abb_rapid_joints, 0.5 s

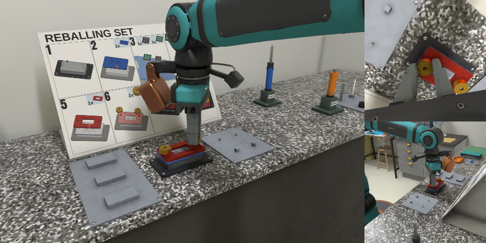R joints -20 -2 102 0 80 -43, 605 200 959, 0 0 -100, -89 45 0, 23. Camera 80 338 1228, 90 -19 -40, -22 -97 -3
MoveAbsJ [-20.2,-1.5,101.5,0.1,79.9,-43.0], vmax, fine, tool0;
g_MoveTo 23.2;

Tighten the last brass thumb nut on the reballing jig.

MoveAbsJ [-20.2,-1.7,101.7,0.0,79.6,25.8], vmax, fine, tool0;
g_MoveTo 0.0;
